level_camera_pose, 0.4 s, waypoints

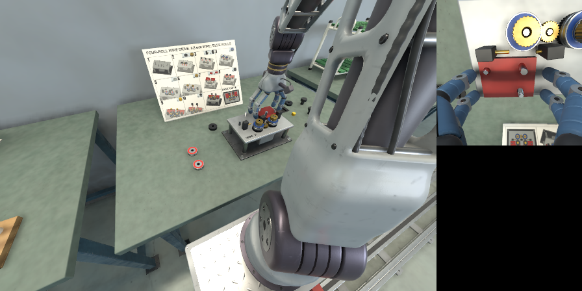R 192 343 508, 1 100 1, -92 1 -40, 94, tips 18 -55 147, 18 55 146, -18 56 146, -18 -55 147. Base. Head -24 48. Camera 443, 0 74 67, 100 0 0
R548586377501600501408501460094t500500500i500500500m500500500r500500500 B500500500 E500500

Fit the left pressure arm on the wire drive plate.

R555576377501600501405501467094 E499500
